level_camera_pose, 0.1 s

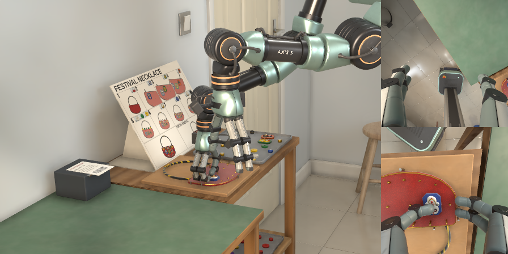R 21 674 1703, -2 100 -3, -47 -3 -88, 35, tips 0 -26 128, 12 26 131, -12 26 131. L 60 455 1286, 0 100 0, -41 0 91, 126, tips 0 75 145, 12 -74 147, -12 -74 147. Base. Camera 699, -1 29 96, 100 4 0
R505668676498600497453497412035t500500500i500500500m500500500 L515614572500600500459500591126t500500500i500500500m500500500 B500500500

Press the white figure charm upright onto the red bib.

R506667676498600497453496412040t500495502i500504500m500504500 L515614571
